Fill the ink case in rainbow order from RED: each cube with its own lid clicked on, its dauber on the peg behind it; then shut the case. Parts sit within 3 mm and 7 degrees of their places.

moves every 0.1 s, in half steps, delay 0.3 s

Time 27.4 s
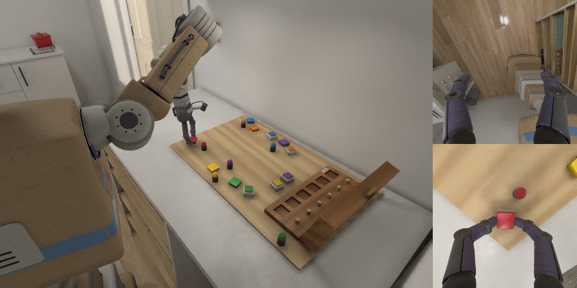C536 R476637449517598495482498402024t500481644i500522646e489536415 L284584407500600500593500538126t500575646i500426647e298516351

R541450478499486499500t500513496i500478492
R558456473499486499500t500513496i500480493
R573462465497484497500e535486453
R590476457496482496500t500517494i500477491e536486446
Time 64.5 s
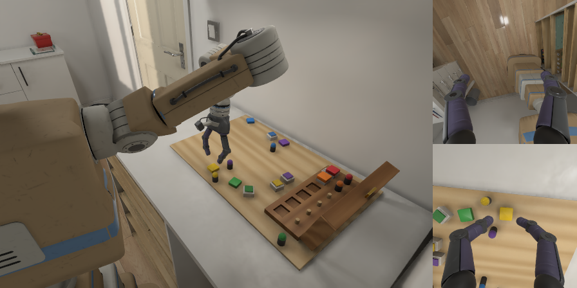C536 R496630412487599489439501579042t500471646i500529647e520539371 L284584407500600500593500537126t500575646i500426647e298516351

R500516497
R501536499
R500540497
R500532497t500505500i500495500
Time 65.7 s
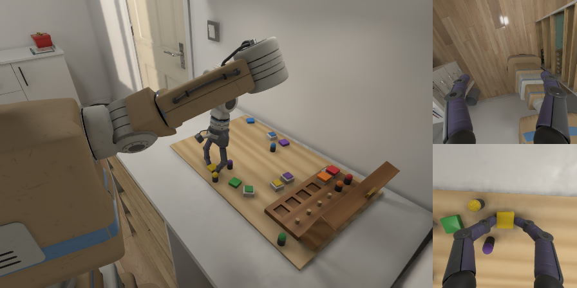C536 R496640412486598490441500581029t500478646i500523647e521544375 L284584407500600500593500538126t500575646i500426647e298516351

R521450487501504501500t500516494i500477491
R538446481501506501500t500517494i500476491
R556454474501506501500t500516494
R572468470500506500500
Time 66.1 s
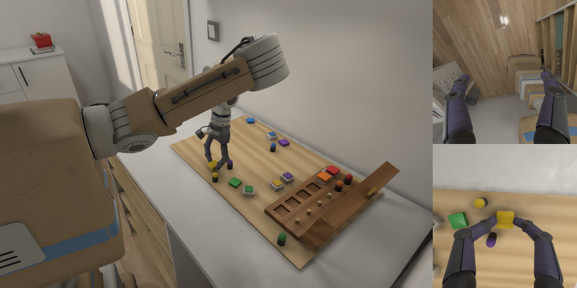C536 R497636412486598490441500581026t500479645i500522646e521542373 L284584407500600500593500538126t500575646i500426647e298516351

R582482468500506500500
R590490465500508500500
R599494462501508499500
R607494460501508499500
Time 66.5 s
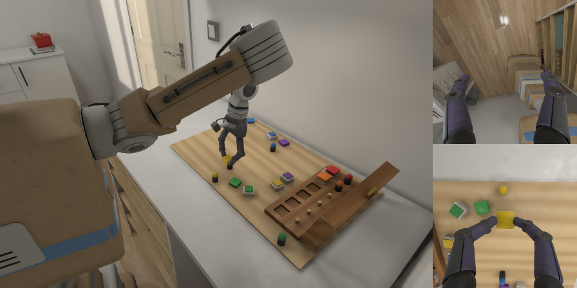C536 R511628407485598491445499584026t500479645i500522646e518535363 L284584407500600500593500538126t500575646i500426647e298516351

R609496458500508500500
R603496461499510499500
R583498467500508497500
R563502473500506497500
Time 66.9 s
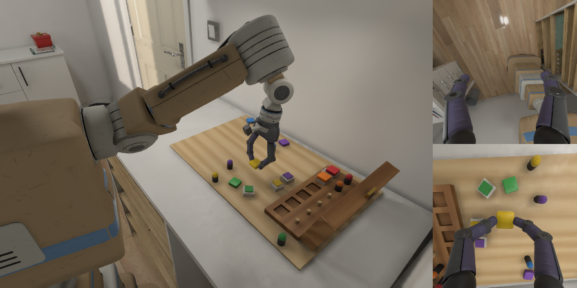C536 R533627399483598493451497587026t500479645i500522646e517533360 L284584407500600500593500538126t500575646i500426647e298516351

R539510480500504497500
R518514484500504497500
R504510493
hold
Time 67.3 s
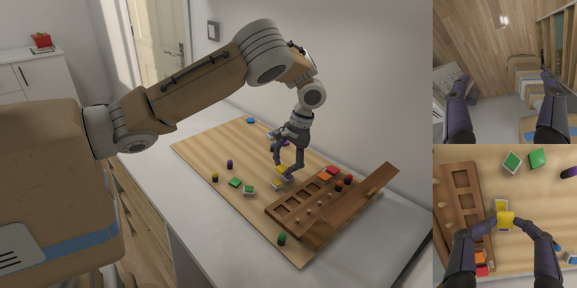C536 R549627393483598494455497589026t500479645i500522646e519535364 L284584407500600500593500538126t500575646i500426647e298516351

R499498499500500500500
hold
hold
R484502490t500519492i500471487
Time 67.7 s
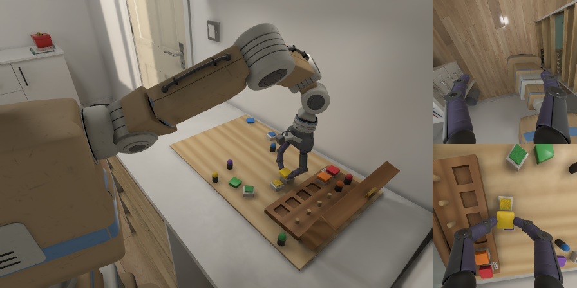C536 R551630392483598495457498590026t500479645i500522646e519537365 L284584407500600500593500538126t500575646i500426647e298516351

R472506483t500529486i500459477
R472506483t500530485i500457475
R476508487t500530485
R486510492500498500500i500457474
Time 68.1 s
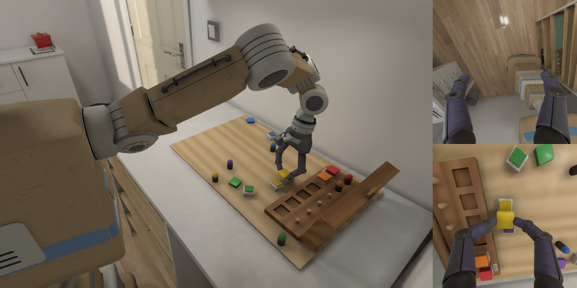C536 R549630391483598494457498590026t500479645i500521646e519537363 L284584407500600500593500537126t500575646i500426647e298516351

R496510496
R499512499
R499510499
R497510497
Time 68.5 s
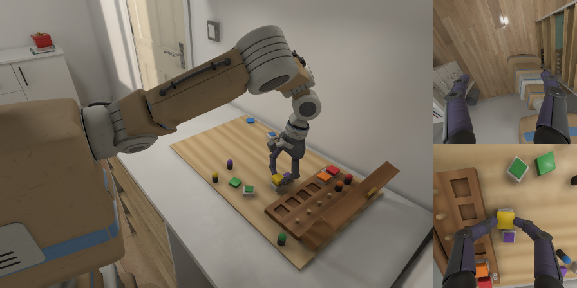C536 R545633389484598494456498590025t500480645i500521646e519537358 L284584407500600500593500538126t500575646i500426647e298516351

R497510497
R500510497
R500510497
R500512497
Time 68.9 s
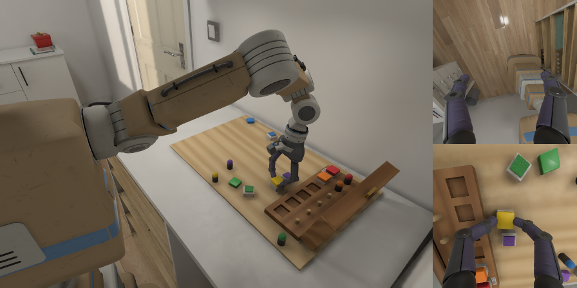C536 R545636389483598494456498590025t500480645i500521646e520538359 L284584407500600500593500538126t500575646i500426647e298516351

R500516497
R499518499
R499522499
hold
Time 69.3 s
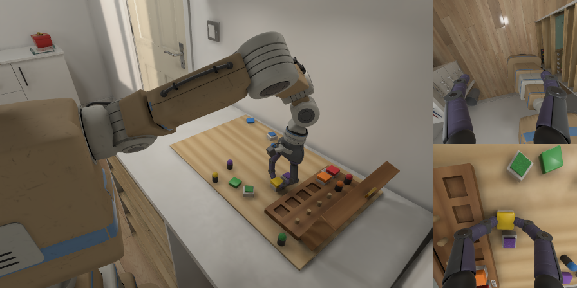C536 R545637389484598494456498590025t500480645i500521646e521540359 L284584407500600500593500538126t500575646i500426647e298516351

hold
hold
hold
hold
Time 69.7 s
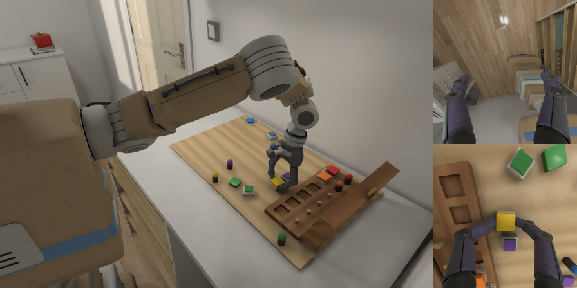C536 R545639389484598495456498590025t500480645i500521645e521541359 L284584407500600500593500538126t500575646i500426647e298516351

hold
hold
hold
hold
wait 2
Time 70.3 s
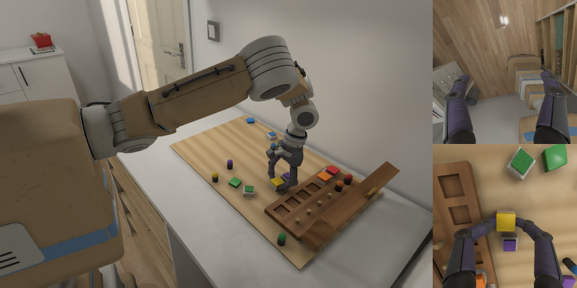C536 R545639389483598495456498590025t500480645i500521645e521541359 L284584407500600500593500538126t500575646i500426647e298516351

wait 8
R500492497i500458477
R500480497t500527487i500460479
R500466497t500525489i500463482
R503454497500498497500t500519493i500471488
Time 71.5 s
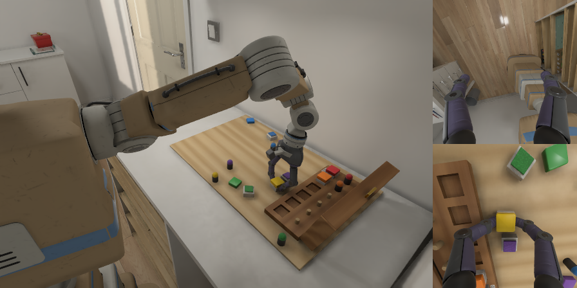C536 R545640389483598494456498590025t500480645i500521645e521541359 L284584407500600500593500538126t500575646i500426647e298516351

R521448493499494496500t500512496i500479493
R544450490499492493500t500511497i500482494
R569466487497488489500
R586480484496484487500t500512496
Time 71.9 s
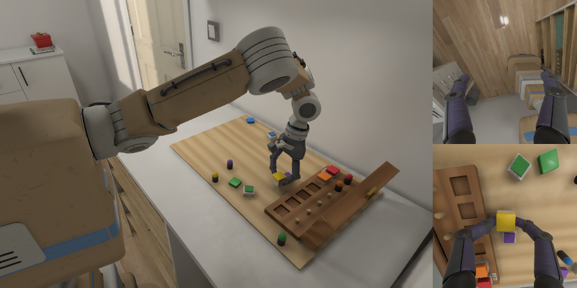C536 R547632389485599494455499589026t500480645i500522646e520537359 L284584407500600500593500538126t500575646i500426647e298516351

R582490485497484489500t500514495i500480493
R571496485497488489500t500516494i500477491
R549508490499490490500t500519492i500473489
R525516494500492492500t500521491i500470487
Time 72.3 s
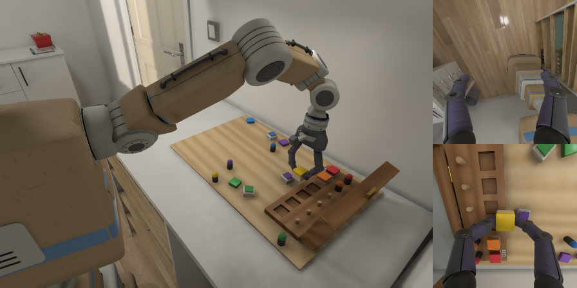C536 R562626386493599491447504584027t500479646i500522646e518535366 L284584407500600500593500538126t500575646i500426647e298516351

R510512496t500519492i500472488
Rt500513496i500480493
Rt500511496i500482494
hold
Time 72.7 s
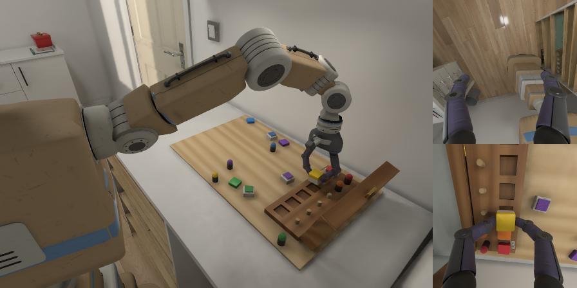C536 R571628385499599489441508581026t500479645i500522646e520540371 L284584407500600500593500537126t500575646i500426647e298516351

R499500499
R499510496500504500500
R497522494500506500500
R496524496501506499500
R496518496
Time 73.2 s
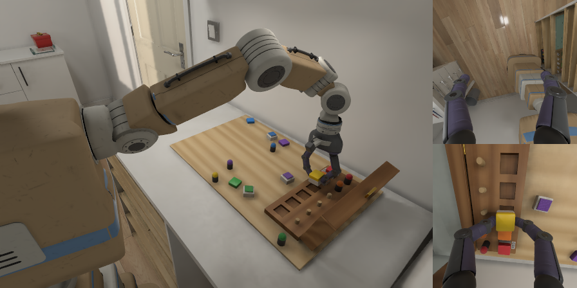C536 R572629385500599489441508580026t500479646i500522646e520540371 L284584407500600500593500538126t500575646i500426647e298516351

R493508499
R489502500500500503500
R494502497501500510500
R500506497503500517500t500514495i500482493
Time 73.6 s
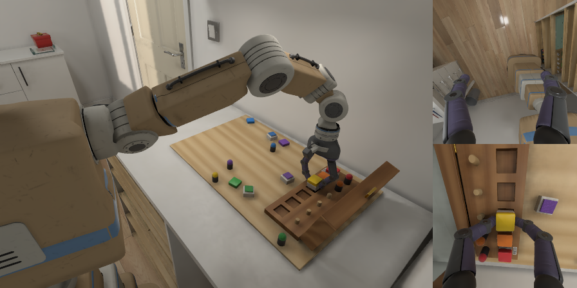C536 R571634384500599490444508583026t500479646i500522646e522543370 L284584407500600500593500538126t500575646i500426647e298516351

R504510496503500520500t500517494i500478492
R506508497504500518500t500514495i500482493
R503504497503500511500t500504499i500494499
Rt500498500i500501500
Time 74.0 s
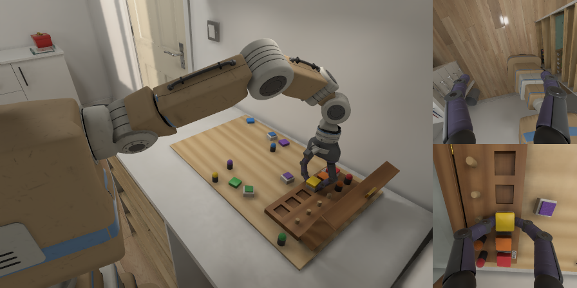C536 R571635384493599491444504583026t500478646i500521646e522546372 L284584407500600500593500538126t500575646i500426647e298516351

Rt500496500i500503500
Rt500495500i500503499
hold
Rt500496501
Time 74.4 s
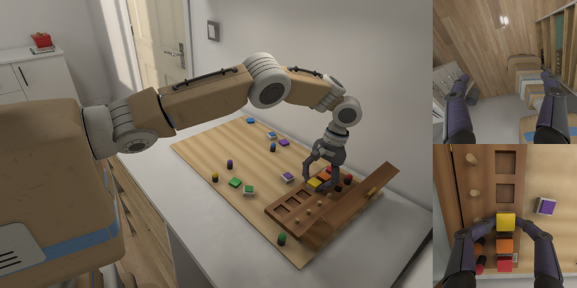C536 R572637384485598492444498583028t500478645i500523647e523553377 L284584407500600500593500538126t500575646i500426647e298516351

R497498497t500496501i500501500
R497496497t500495501
R499484496500498500500
R497468497
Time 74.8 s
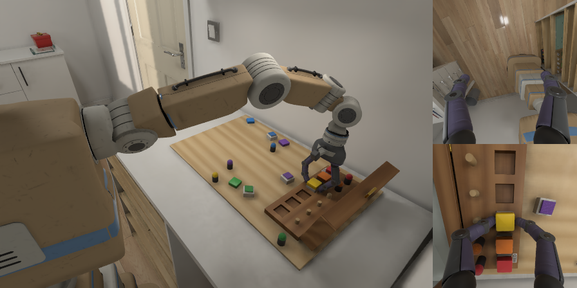C536 R571637384485598492444498583033t500476645i500525646e523553377 L284584407500600500593500538126t500575646i500426647e298516351

R486460500500494500500t500500501
R473460502500488500500t500504501i500497501
R451466505500484500500t500505500
R428472510500482500500i500497500
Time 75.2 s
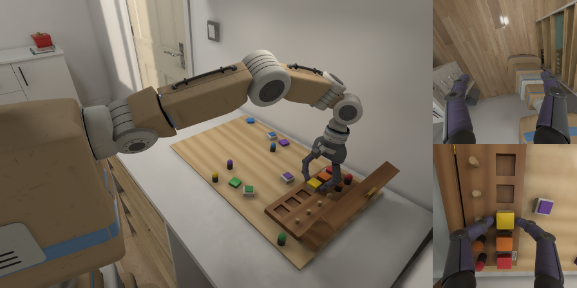C536 R571634384485598492443498582038t500471646i500526646e523551377 L284584407500600500593500537126t500575646i500426647e298516351

R404480515500478500500t500511496i500485495
R388490519500474500500t500501500i500499500
R380496522499472501500i500502501
R379498521500472503500
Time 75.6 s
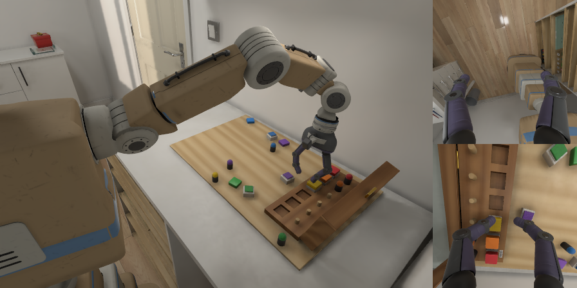C536 R562627386486599490434499575031t500475646i500523647e519538371 L284584407500600500593500538126t500575646i500426647e298516351

R379498521500472503500
R376498521500472503500
R377500522499474501500
R381502521499474501500
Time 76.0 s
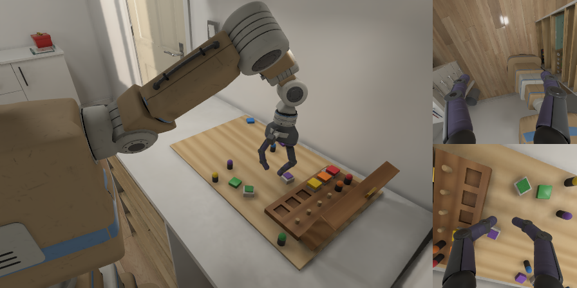C536 R537626391490599487420500561028t500477646i500521646e514528361 L284584407500600500593500538126t500575646i500426647e298516351

R394504516500476503500
R411506513500480503500
R438512509500482503500
R463518506500486503500
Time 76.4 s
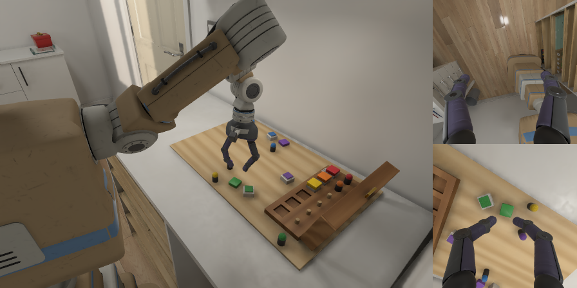C536 R512626396494599484410501543029t500477646i500522647e513526361 L284584407500600500593500538126t500575646i500426647e298516351

R482512502
hold
R499498496501500501500
hold
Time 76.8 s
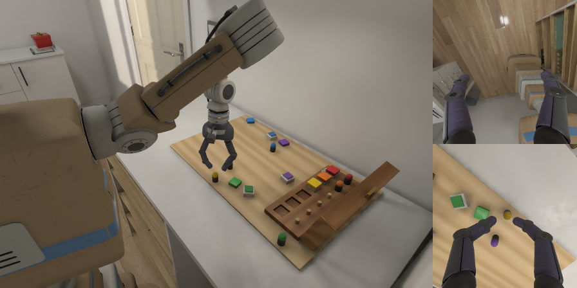C536 R499628398496599483405501531029t500477646i500522647e514528367 L284584407500600500593500538126t500575646i500426647e298516351

hold
R499512499
R500528500
R500532500
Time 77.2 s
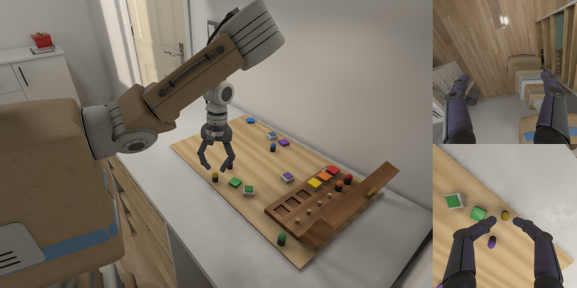C536 R497630399495599484404500529029t500477646i500522647e514528367 L284584407500600500593500538126t500575646i500426647e298516351

R500526497t500505500i500495500
R499518496500500500500
R497512497t500505500i500495500
R499504499t500505500i500495500
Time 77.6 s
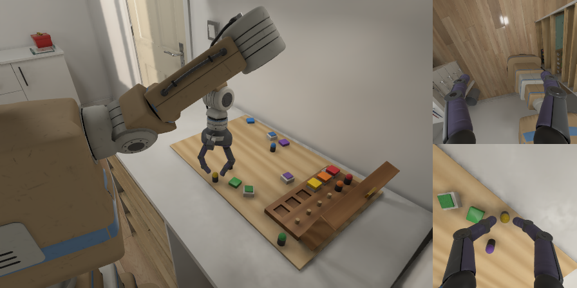C536 R497635399495598484404500529029t500477646i500522647e516531370 L284584407500600500593500538126t500575646i500426647e298516351

Rt500505500i500495500
R500498497t500501500i500499500
Rt500505497i500491496
Rt500511495i500483492
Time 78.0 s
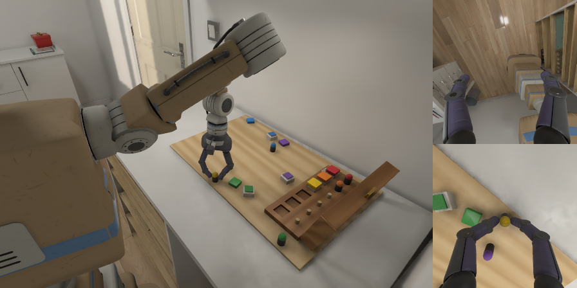C536 R497638399495598483404500529018t500482646i500517647e517534371 L284584407500600500593500538126t500575646i500426647e298516351

R500494497500498500500t500515493i500477489
R501478496500492500500i500479491
R508462494500486500500
R528452488500474500500
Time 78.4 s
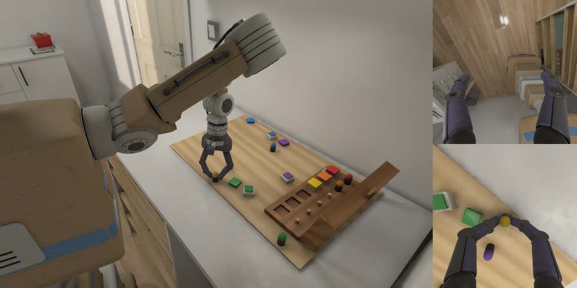C536 R497639399495598483404500529015t500484646i500515646e517534371 L284584407500600500593500538126t500575646i500426647e298516351

R555448481500462500500
R583458472500452500500
R604472465500446500500
R613484462500442500500
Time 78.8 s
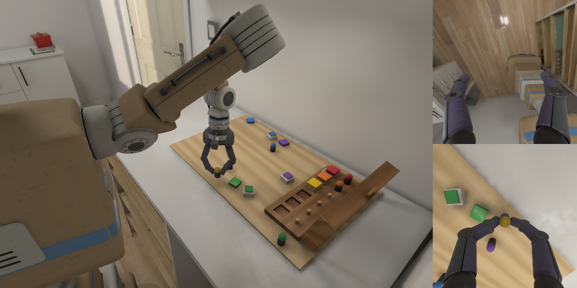C536 R500632398497598483402500518014t500485645i500515646e515529368 L284584407500600500593500538126t500575646i500426647e298516351

R617490461499440499500
R614492461500442497500
R617490461500440497500
R616492462500440497500
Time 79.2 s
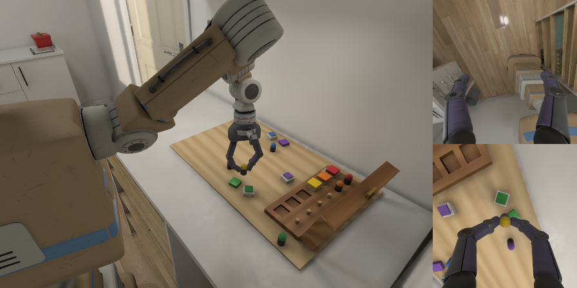C536 R522626392502599483402499479014t500485645i500515646e511524359 L284584407500600500593500538126t500575646i500426647e298516351

R617494461500440497500
R613496462501442499500
R609498464501444499500
R596500468500448497500
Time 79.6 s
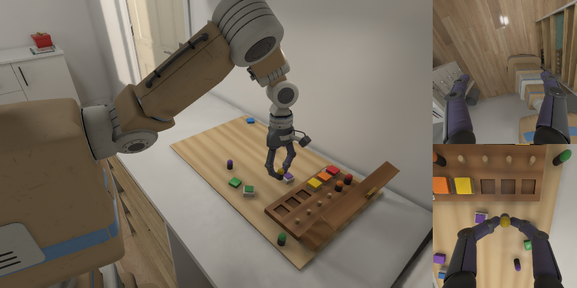C536 R547625384509599486420499440014t500485645i500515646e511523358 L284584407500600500593500538126t500575646i500426647e298516351

R580504472500452497500
R554514483500460497500
R528520491500472497500
R511514494500484497500
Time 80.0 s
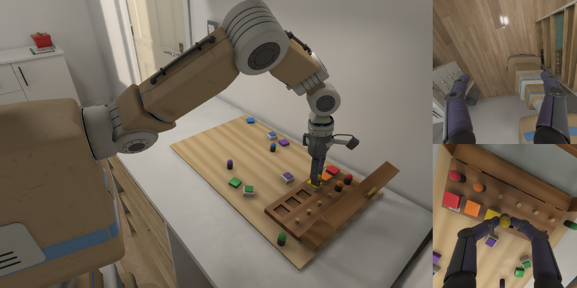C536 R570624377514599491450499413014t500485645i500515646e514528360 L284584407500600500593500538126t500575646i500426647e298516351

hold
hold
hold
R500502497
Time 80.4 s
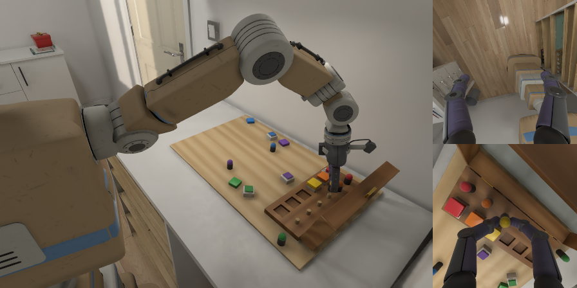C536 R579628374516599494471499404014t500485645i500515646e517533361 L284584407500600500593500538126t500575646i500426647e298516351

R501506496503500500500
R500510497
R500514497
R499514499
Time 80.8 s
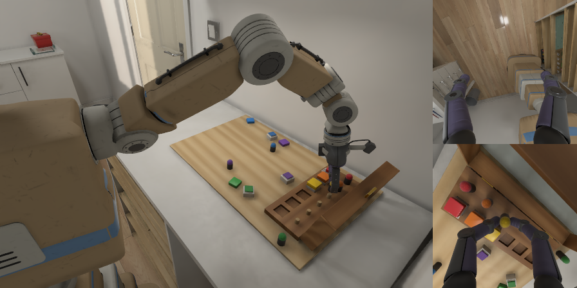C536 R579628374517598495471500404014t500485645i500515646e517533361 L284584407500600500593500538126t500575646i500426647e298516351

R499512499
R497510497
R497512497
hold
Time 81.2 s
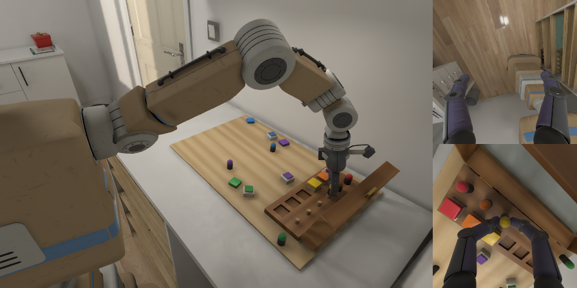C536 R579632374517599496471501404014t500485645i500515646e518535360 L284584407500600500593500538126t500575646i500426647e298516351

hold
R499498499500500500500
R499496499
hold
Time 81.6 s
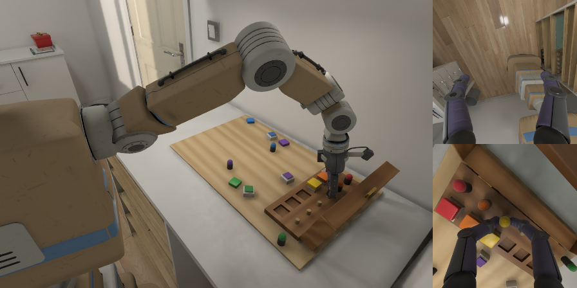C536 R579633374516599495471500404014t500485645i500515646e519536360 L284584407500600500593500538126t500575646i500426647e298516351

hold
Rt500510496i500484493
Rt500504499i500494498
Rt500499500i500501500
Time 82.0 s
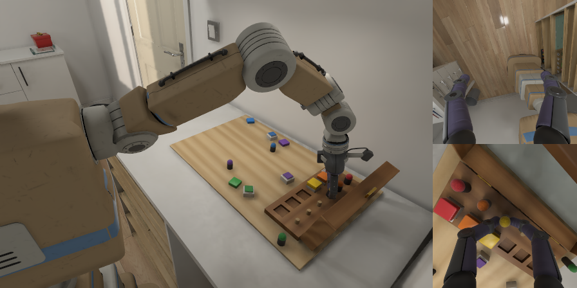C536 R579634374516599495471500404014t500485645i500515646e519536360 L284584407500600500593500538126t500575646i500426647e298516351

Rt500497500i500503500
Rt500496500i500504500
hold
Rt500498500
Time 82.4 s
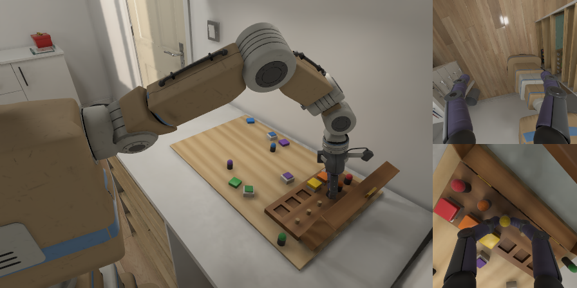C536 R579634374516599495471500404016t500484646i500516646e519536360 L284584407500600500593500538126t500575646i500426647e298516351

Rt500498500i500502500
R499494496t500498500
R497482497
R497466497
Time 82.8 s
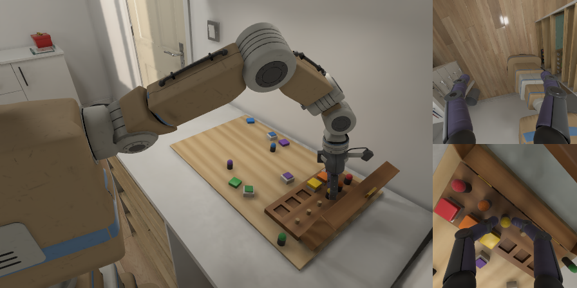C536 R579634374516599495471500404023t500480646i500520646e519536360 L284584407500600500593500538126t500575646i500426647e298516351

R496456499500502500500
R489456500500504500500t500493500i500507500
R472468506500508500500
R451482513501510501500
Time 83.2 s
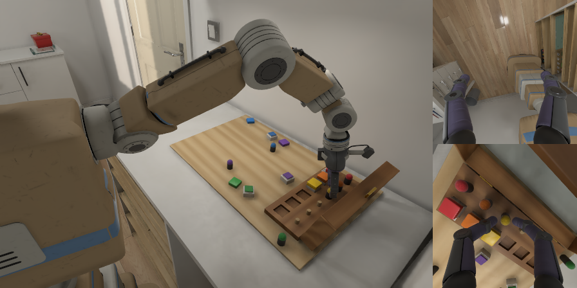C536 R579631374517599495471500404026t500478646i500521646e518534360 L284584407500600500593500538126t500575646i500426647e298516351

R425490519501514501500i500503500
R404496526500516500500
R391500531499518501500
R387502532500518503500
